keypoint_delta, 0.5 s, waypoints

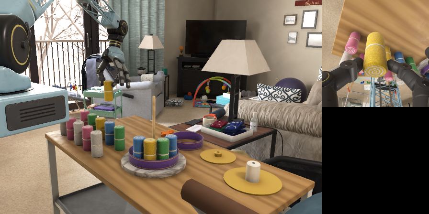R -256 236 1442, -14 94 -32, 91 -1 -41, 39, tips 0 -32 176, 30 96 176, 0 30 178, -30 95 176. Camera 473, 0 24 97, 100 -1 0

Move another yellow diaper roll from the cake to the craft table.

R478570531511501496485501508t500509498m500485496r500500500
